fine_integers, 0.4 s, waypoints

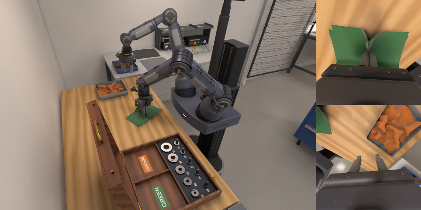R 418 -358 179, 0 0 -100, 65 -76 0, 44. L 413 -59 20, 0 0 -100, -90 -43 0, 4. Base. Camera 723 814 772, -34 -73 -60, -91 41 2
41843,-35840,17868,29492,10826,24,4376,41342,-5868,2004,26582,-16736,29,435,0,0,0

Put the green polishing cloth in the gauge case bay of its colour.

41830,-35760,17959,29472,10821,41,4376,41609,-4817,14252,26792,-16382,29,653,3,0,1
